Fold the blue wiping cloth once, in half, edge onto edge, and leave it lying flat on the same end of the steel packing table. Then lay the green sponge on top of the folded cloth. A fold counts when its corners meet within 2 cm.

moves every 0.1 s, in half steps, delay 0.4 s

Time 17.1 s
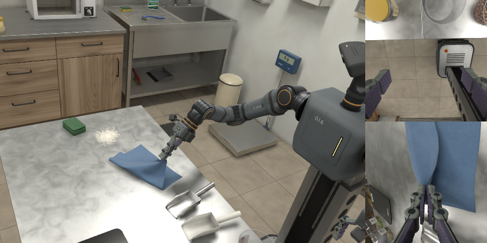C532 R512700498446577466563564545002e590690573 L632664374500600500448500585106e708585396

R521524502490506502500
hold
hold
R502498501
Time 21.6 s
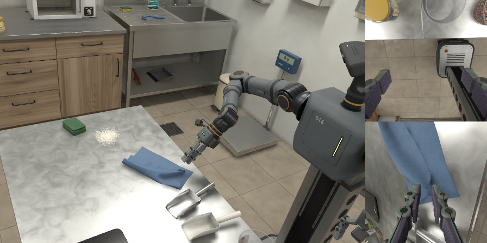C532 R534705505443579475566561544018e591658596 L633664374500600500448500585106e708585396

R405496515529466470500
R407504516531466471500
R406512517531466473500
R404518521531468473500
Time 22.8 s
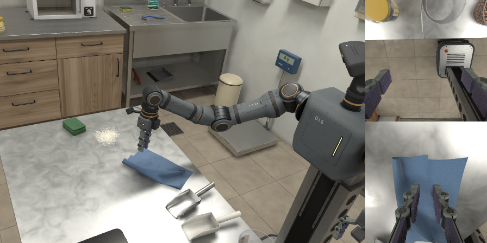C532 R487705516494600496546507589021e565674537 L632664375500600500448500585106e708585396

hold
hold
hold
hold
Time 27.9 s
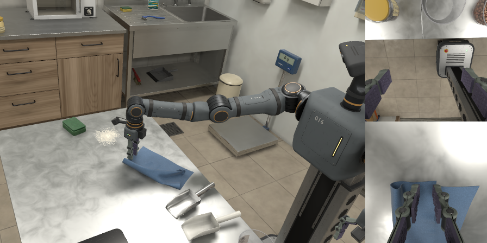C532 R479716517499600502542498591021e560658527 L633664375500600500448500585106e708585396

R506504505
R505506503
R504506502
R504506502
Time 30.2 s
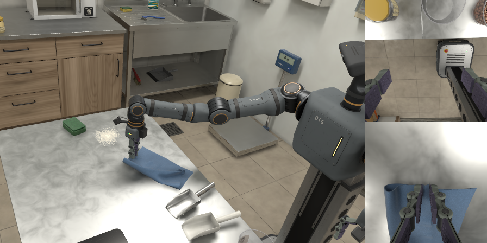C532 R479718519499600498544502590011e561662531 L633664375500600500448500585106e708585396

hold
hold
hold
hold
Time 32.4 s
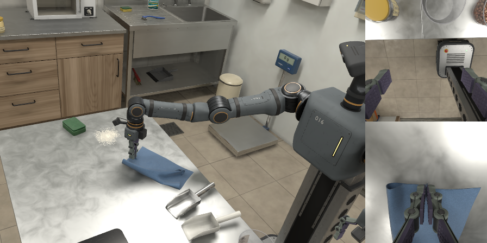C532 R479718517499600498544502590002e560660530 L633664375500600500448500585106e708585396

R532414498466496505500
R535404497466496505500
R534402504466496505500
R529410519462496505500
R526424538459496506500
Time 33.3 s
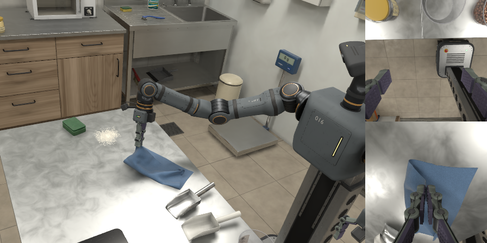C532 R485700517494596473541527587002e564671545 L633664375500600500448500585106e708585396

hold
hold
hold
hold
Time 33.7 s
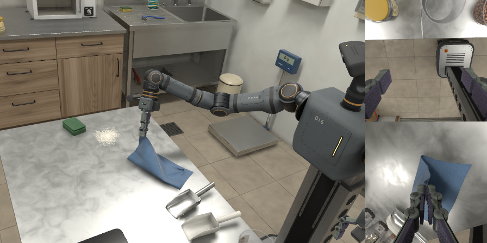C532 R487695526492587452538547579002e569671562 L633663375500600500448500585106e708585396

hold
hold
hold
hold
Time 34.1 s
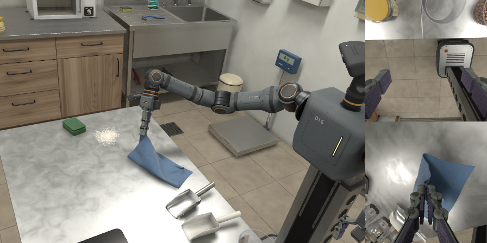C532 R488695528492585448538551577002e570670565 L632664374500600500448500585106e708585396

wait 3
R509512518496504504500
R513528536494506508500
R518544549490510511500
R517550551487510512500
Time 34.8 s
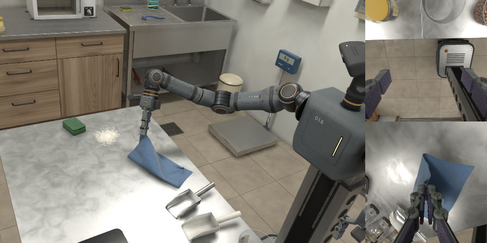C532 R488695528492585448538551577002e570670565 L632664375500600500448500585106e708585396

R513552545487510512500
R511554537487510512500
R507552530487512512500
R505550525487512512500
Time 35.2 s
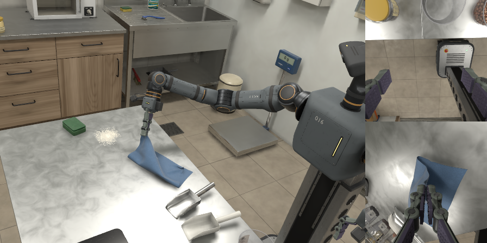C532 R489700533487583446539554574002e574671571 L632664375500600500448500585106e708585396

R503544520487514513500
R504538515486514515500
R504526511487512512500
hold
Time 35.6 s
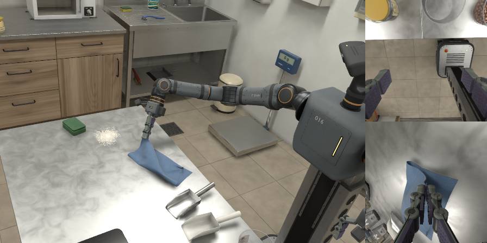C532 R490709539479578441539562568002e582670582 L632664375500600500448500585106e708585396

hold
hold
hold
hold
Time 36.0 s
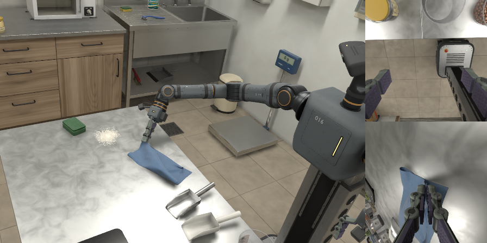C532 R490715541470572438539569561002e587668589 L633664375500600500448500585106e708585396

hold
hold
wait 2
R504498497
hold
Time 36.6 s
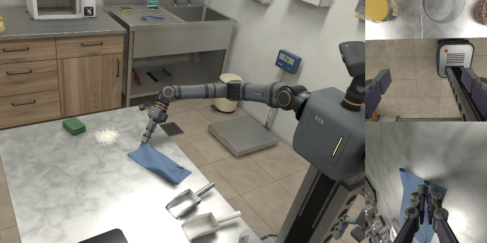C532 R490715541469571437539570560002e588667590 L632664375500600500448500585106e708585396

hold
R503496499
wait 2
R502494501500500500516
R502492501
R503490499
R504488502
R509488509
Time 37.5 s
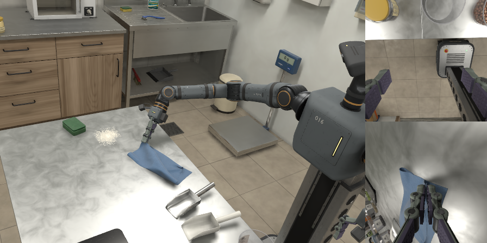C532 R490715541469571437539570560002e588667590 L632664375500600500448500585106e708585396

R514490516
R518492522499498497500
R520486523498494495500
R521460520499494484500
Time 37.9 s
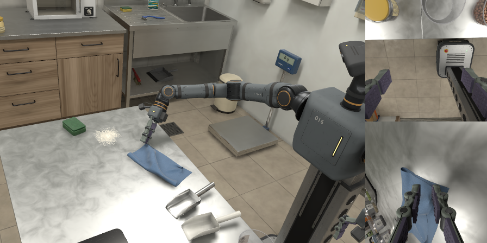C532 R490714541469571437539570560018e588667590 L632664375500600500448500585106e708585396

R524432510502496474503
R532428489506502465503
R543442468511510461500
R553464448515516461500
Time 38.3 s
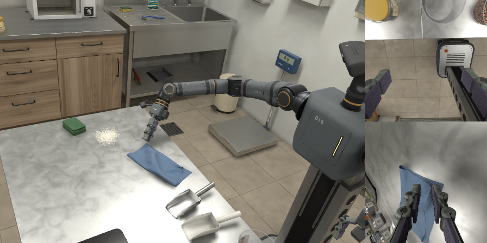C532 R492713544471572437540569560018e589662593 L633664375500600500448500585106e708585396

R557476439519522463500
R562480435522526466500
R565484434523530471504
R566486431522534475500
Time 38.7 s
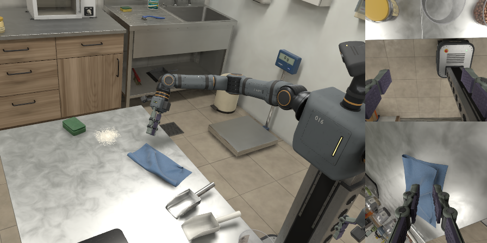C532 R497704542483578439552559562021e587659592 L632664375500600500448500585106e708585396

R570490428520536479500
R574498425516538477500
R575506426515536474500
R575512426513534471500
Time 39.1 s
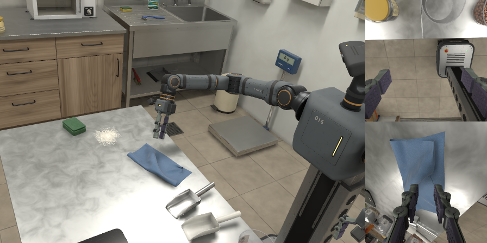C532 R506701532490587451569541559025e586659592 L632664375500600500448500585106e708585396

R572516429514530467500
R572518429514530464500
R568522431515528465500
R555536445512522472500
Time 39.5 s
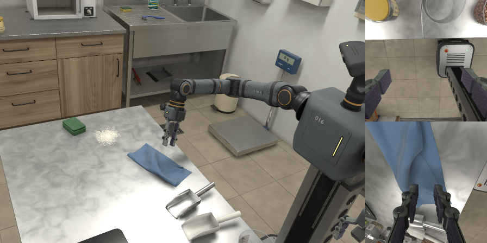C532 R516701521492592462584526547025e586662590 L633664375500600500448500585106e708585396

R540550462508514479500
R523544480
hold
R507510499501502498500
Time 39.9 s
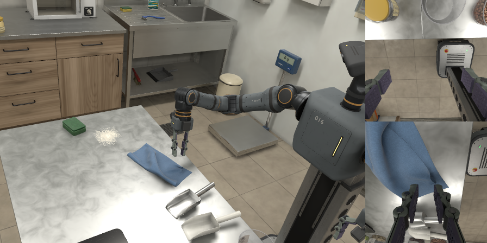C532 R527704510503595469594508534025e584679577 L632664375500600500448500585106e708585397

hold
hold
hold
hold
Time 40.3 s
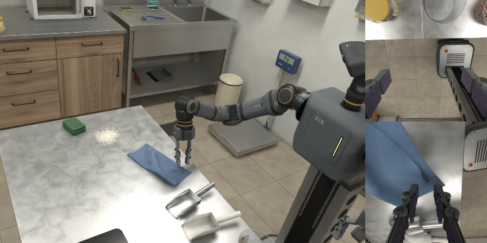C532 R530711507509595471596500530025e585688569 L633664375500600500448500585106e708585396

hold
R499498502
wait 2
R501498503
hold
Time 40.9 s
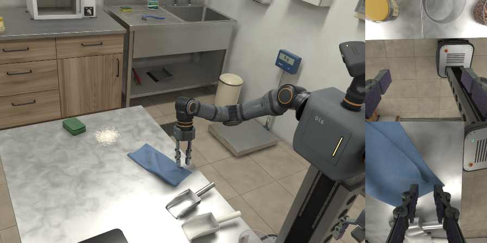C532 R531711506508595471596500529025e585688569 L633664375500600500448500585106e708585396

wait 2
R502500501
R504502497
R504506496498500499500
R507510495496500498500
R507512495496502498500
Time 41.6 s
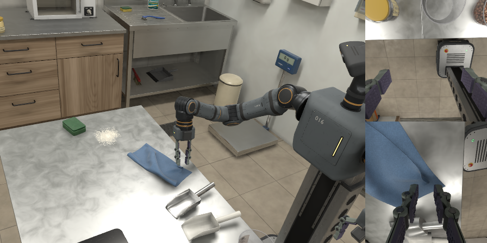C532 R530711507508595471596500529025e585688569 L633664375500600500448500585106e708585396

R507512495496502498500
R504512496
R504512497
R504512497498500499500
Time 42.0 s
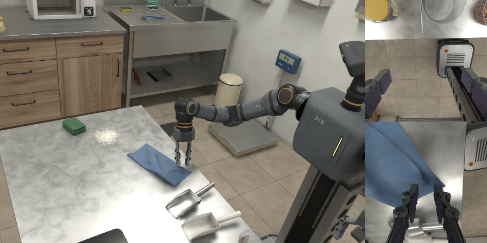C532 R531712506509595471596500529025e585689568 L633664374500600500448500585106e708585396

R503512499
R503512499
R502512501
R502514501
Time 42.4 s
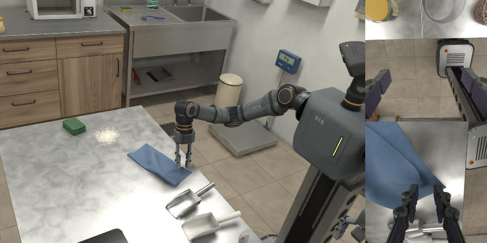C532 R531714505509595469596499528025e586689568 L633664375500600500448500585106e708585396

R502514501
R502514501
R502510501
R502498501
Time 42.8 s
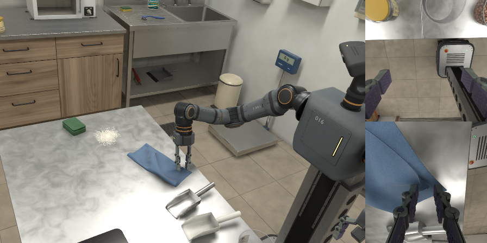C532 R531716505510595469596499528025e587690568 L633664375500600500448500585106e708585396

hold
hold
hold
hold
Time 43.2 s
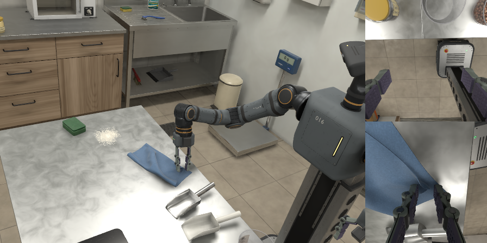C532 R531718505510594469596500528025e588691568 L633664375500600500448500585106e708585396

hold
R499498502500500500491
R496500500500500500490
R492500498500500500490
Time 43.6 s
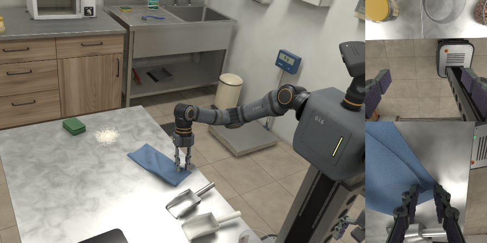C532 R531718505510595469596499528025e588691568 L632664374500600500448500585106e708585396

R490500497500500500490
R490500497500500500492
R492500498500500500492
R494500499500500500494
hold
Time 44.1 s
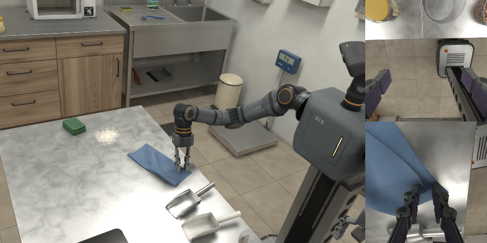C532 R531718505510595469596499528016e587691567 L633664375500600500448500585106e708585396

R499498502500500500495
hold
hold
hold
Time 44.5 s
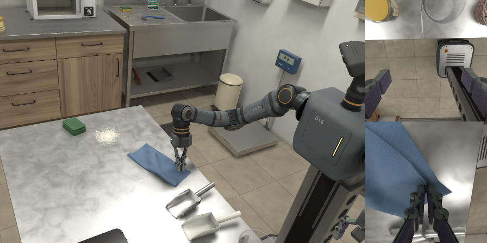C532 R529718504510594469596499528003e587692565 L633664374500600500448500585106e708585396

R502484501500504513500
R500470500501506525500
R501456498500508536500
R504450497501508538500
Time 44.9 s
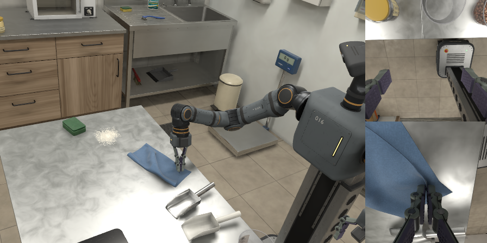C532 R529718504510594469596499528002e586692565 L633664375500600500448500585106e708585396

R504448496500508540500
R507448495500510540500
R509450496499510542500
R512454495500508540500
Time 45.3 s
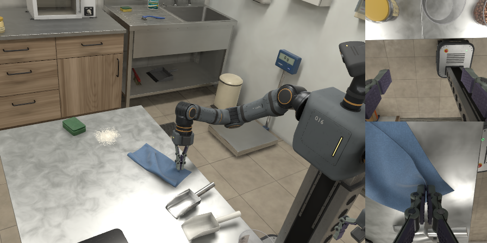C532 R528716504503595469596506526002e588690569 L632664374500600500448500585106e708585396

R512466495499504529500
hold
hold
hold
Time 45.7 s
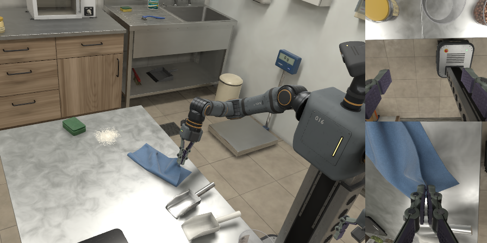C532 R529708504481593470594526522002e589684579 L633664375500600500448500585106e708585396

hold
hold
R516506504502502505500
R529512505504504511500
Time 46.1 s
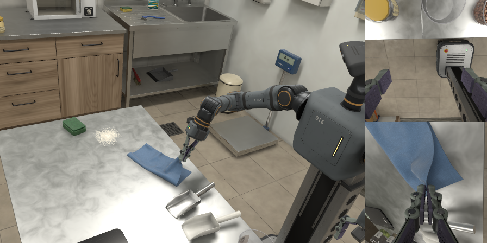C532 R530703503466589470589541519002e590678585 L633664375500600500448500585106e708585396

R538520504504504513500
R541522503504504513500
R537526503505504512500
R532530503505504512500
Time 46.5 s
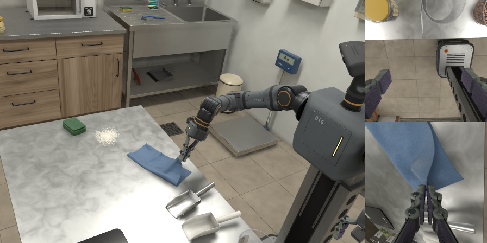C532 R530703503466589470589540519002e590678585 L633664375500600500448500585106e708585396

R526532502505504512500
R523532503504504513500
R517532502504504513500
R514530503503504513500
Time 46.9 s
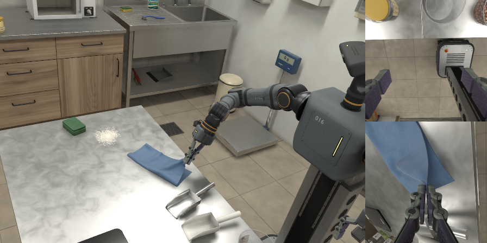C532 R536707503459587474587547518002e594675589 L633664375500600500448500585106e708585396

R510522503502502510500
R505512503502502505500
hold
hold
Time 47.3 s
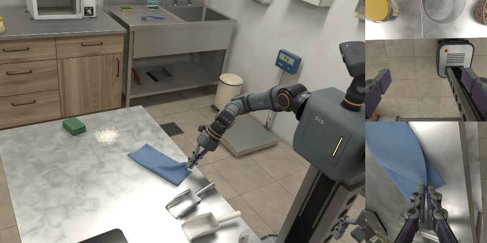C532 R539712503452585477584552518002e600684587 L633664375500600500448500585106e708585396

hold
R501498503
hold
R501498503499500502500
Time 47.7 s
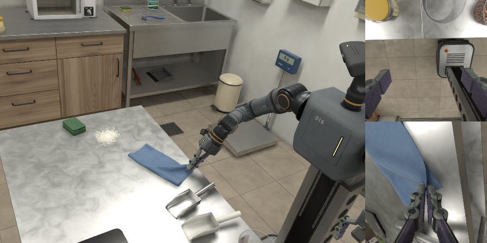C532 R540715503449583478582555517002e606690585 L633664375500600500448500585106e708585396

hold
hold
hold
R504496502500500500516
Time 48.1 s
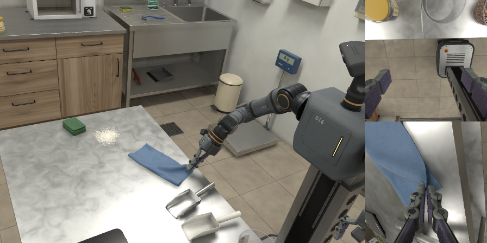C532 R540715503449583478582555517002e606690584 L633664374500600500448500585106e708585396

R504494502
hold
R504494502
R510494503
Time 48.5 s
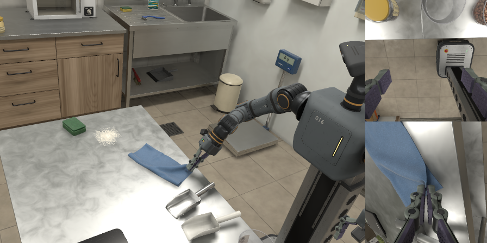C532 R540715503448583478582555517002e606690585 L633664375500600500448500585106e708585396

R518492505502500501500
R526492506503500499500
R529490508503500495508
R524474505503500490500
